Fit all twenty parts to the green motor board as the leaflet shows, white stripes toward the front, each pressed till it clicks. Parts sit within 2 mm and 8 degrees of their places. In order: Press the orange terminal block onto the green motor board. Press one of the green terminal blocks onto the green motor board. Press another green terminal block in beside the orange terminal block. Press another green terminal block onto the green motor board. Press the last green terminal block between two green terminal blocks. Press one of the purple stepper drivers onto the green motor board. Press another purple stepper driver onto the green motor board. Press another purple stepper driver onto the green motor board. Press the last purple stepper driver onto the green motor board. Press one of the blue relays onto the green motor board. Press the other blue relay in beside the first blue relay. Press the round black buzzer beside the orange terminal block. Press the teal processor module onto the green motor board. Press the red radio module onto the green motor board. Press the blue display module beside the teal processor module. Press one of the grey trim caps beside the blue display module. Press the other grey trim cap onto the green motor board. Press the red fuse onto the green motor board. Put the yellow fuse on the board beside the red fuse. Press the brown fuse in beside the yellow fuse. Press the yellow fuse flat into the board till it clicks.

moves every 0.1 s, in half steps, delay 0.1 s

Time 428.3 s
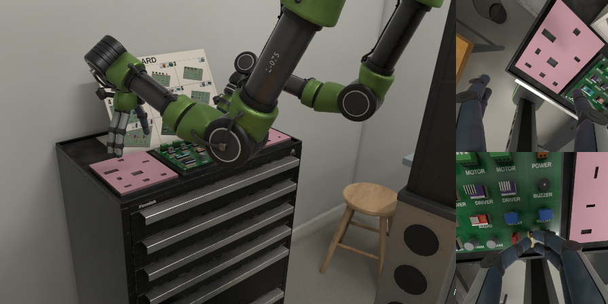C525 R504637556502600501577498564001t500491645i512509647m488508647e590588521 L441613501500600500535500594126t500575646i512426647m488426647e506585444

R502508499
R502508499
hold
hold
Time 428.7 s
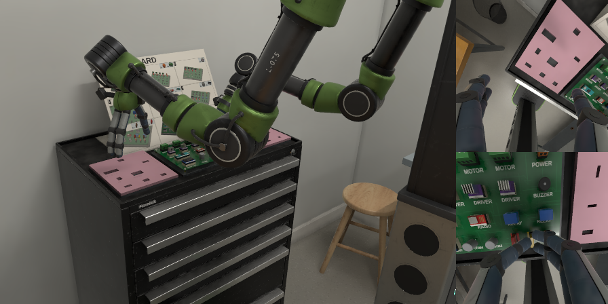C525 R504638556502600501577498564000t500491645i512509647m488508647e590588521 L441613501500600500535500594126t500575646i512426647m488426647e506585444

hold
hold
hold
hold
R502500499
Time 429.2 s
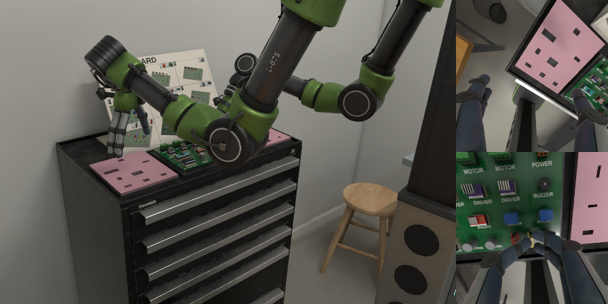C525 R504638556502600501577498564000t500491645i512509647m488508647e590588521 L441613501500600500535500594126t500575646i512426647m488426647e506585444

R501496497
hold
hold
R502498499
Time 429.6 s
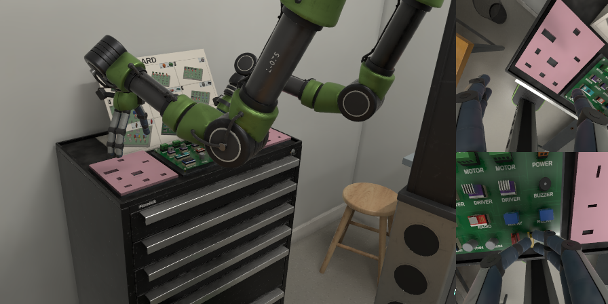C525 R504638556502600501577498564001t500491645i512509647m488508647e590588521 L441613501500600500535500594126t500575646i512426647m488426647e506585444

R502500499
R502504499
R502506499
hold
hold
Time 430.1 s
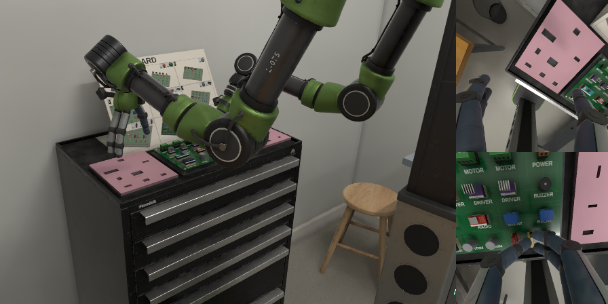C525 R504638556502600501577498564000t500491645i512509647m488508647e590588521 L441613501500600500535500594126t500575646i512426647m488426647e506585444

hold
hold
hold
hold
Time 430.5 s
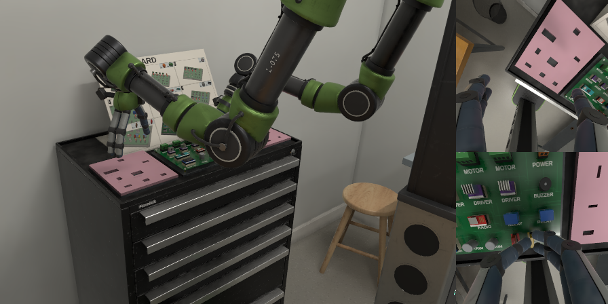C525 R504638556502600501577498564000t500491645i512509647m488508647e590588521 L441613501500600500535500594126t500575646i512426647m488426647e506585444

R504508499
R504512499
R504516499
R502518499
R502518499
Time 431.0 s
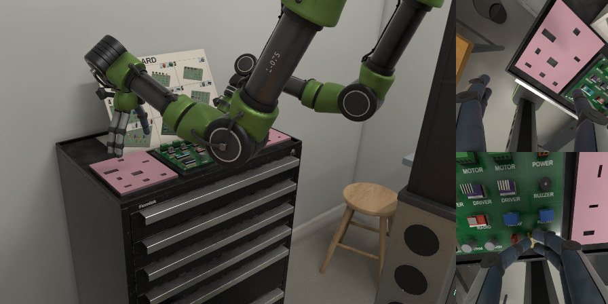C525 R504638556502600502577498564000t500491645i512509646m488508647e590588521 L441613501500600500535500594126t500575646i512426647m488426647e506584444

hold
hold
hold
hold
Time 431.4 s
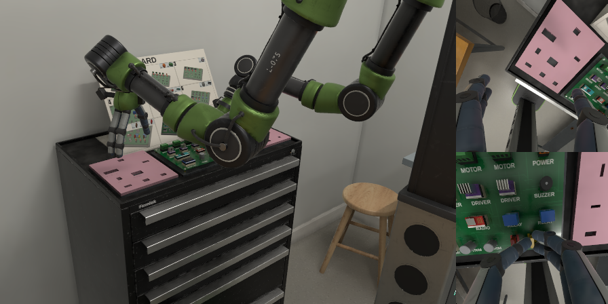C525 R504639556502600501577498564000t500491645i512509646m488508647e590588521 L441613501500600500535500594126t500575646i512426647m488426647e506584444

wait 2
R504504499t500505498i500495498m500495498
R504498499t500499500i500499500m500499500
R504490499t500498500i500501500m500501500
R504478501t500498500i500503500m500503500
R513458506500504500500t500497500i500504500m500504500
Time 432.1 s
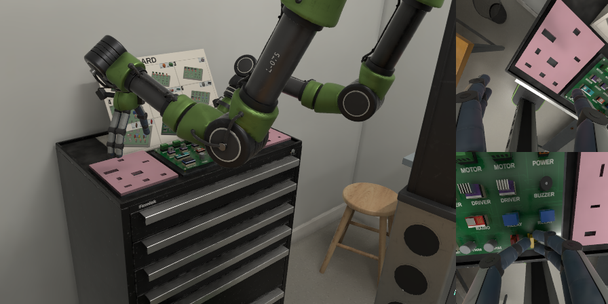C525 R504639556502600501577498564003t500489645i512510647m488509647e590588521 L441613501500600500535500594126t500575646i512426647m488426647e506585444

R526438514500510500500t500501500i500500499m500500499
R555430536500520500500t500492500i500508500m500508500
R582428558499530503500t500484500i500516500m500516500
R606434580499538503500t500476500i500523500m500524500
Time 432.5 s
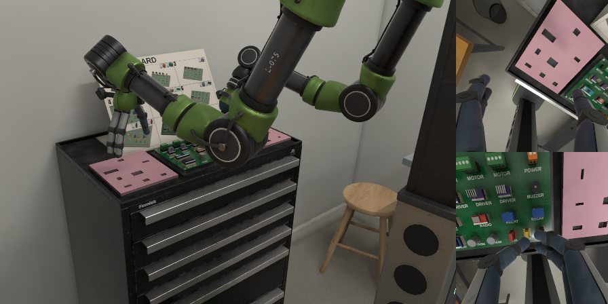C525 R507631558502600501580498560009t500487645i512513646m488512646e592588521 L441613501500600500535500594126t500575646i512426647m488426647e506585444

R622440589498542501500t500474500i500527500m500527500
R628446593500546500500t500473500i500528500m500527500
R629448591500546500500t500473500i500528500m500527500
R618452584500544500500t500473500i500528500m500526500
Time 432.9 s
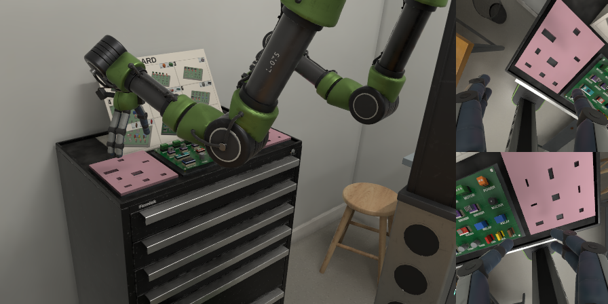C525 R527620573500600500592500539077t500452646i512547647m488546647e601590520 L441613501500600500535500594126t500575646i512426647m488426647e506585444

R603458572500538500500t500478500i500521500m500520500
R578468555500528500500i500514499m500513499
R556478540499520498500t500493499m500508499
R533488522
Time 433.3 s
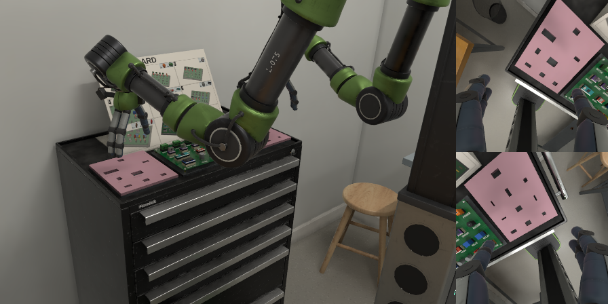C525 R541614584499600500598501521126t500427646i512572647m488570647e604590521 L441613501500600500535500594126t500575646i512426647m488426647e506585444

hold
R508496504502502499500
hold
hold
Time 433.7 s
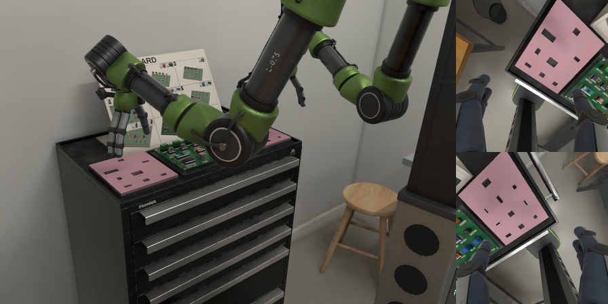C525 R545613587500600499599500517126t500425645i512574646m488574646e604590521 L441613501500600500535500594126t500575646i512426647m488426647e506585444

R501500497
hold
hold
hold
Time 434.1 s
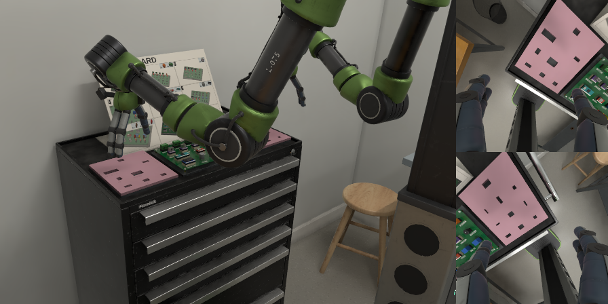C525 R545613586500600500599500516126t500425645i512574646m488574646e604590521 L441613501500600500535500594126t500575646i512426647m488426647e506585444

hold
R502498499
hold
hold
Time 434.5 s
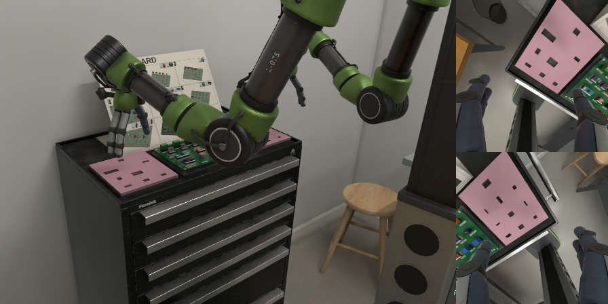C525 R545613586500600500599500516126t500425645i512574646m488574646e604590521 L441613501500600500535500594126t500575646i512426647m488426647e506585444

done
